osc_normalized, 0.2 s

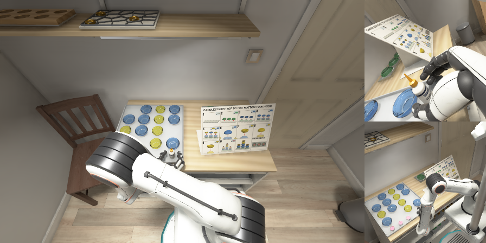R 410 218 51, 92 -17 -36, -18 -98 0, 59, tips 22 26 177, 33 107 178, 9 106 178, -14 57 94, -30 55 85. Base. Head 0 50. Camera 17 159 828, 64 0 -77, 0 -100 0

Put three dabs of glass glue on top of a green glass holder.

[0.000, 0.000, 0.000, 0.000, 0.000, 0.000, 0.25, 0.001, 0.016, 0.000, 0.000, -0.016, 0.000, 0.000, -0.022, 0.000, 0.000, 0.000, 0.000, 0.000, 0.000, 0.000, 0.000, 0.000, 0.000, 0.000, 0.000]
